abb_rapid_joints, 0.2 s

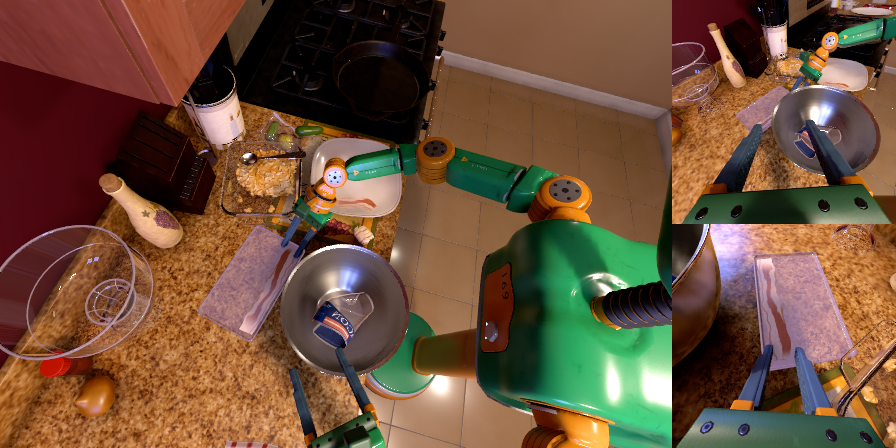R joints 68 27 -85 47 -64 48 -63, 512 -81 20, 27 58 -77, 90 -43 0, 32. L joints 80 91 -70 126 -65 46 -23, 379 158 233, 50 -64 -58, -79 -62 1, 64. Torso joints 889. Camera 400 152 757, 3 -41 -91, -96 -26 8
T_ROB_R: MoveAbsJ [68.3,27.1,-85.4,47.1,-64.1,48.3,-62.8], vmax, fine, tool0;
T_ROB_R: g_MoveTo 31.6;
T_ROB_L: MoveAbsJ [79.5,91.4,-70.1,126.4,-65.2,45.7,-23.0], vmax, fine, tool0;
T_ROB_L: g_MoveTo 63.8;
Set_torso [889.1];

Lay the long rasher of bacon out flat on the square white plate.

T_ROB_R: MoveAbsJ [68.4,24.7,-84.7,42.6,-63.4,49.7,-64.9], vmax, fine, tool0;
